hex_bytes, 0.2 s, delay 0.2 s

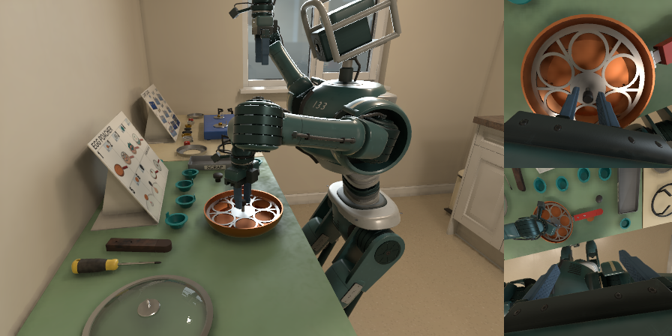R 30 54 1022, 0 100 0, -14 0 99, 110. L -28 449 815, 0 100 0, 57 0 82, 32. Base. Camera 514, 0 38 92, 100 0 0

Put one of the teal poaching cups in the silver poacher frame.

8008008008008008000009F367A7948238686E4ADD800800800
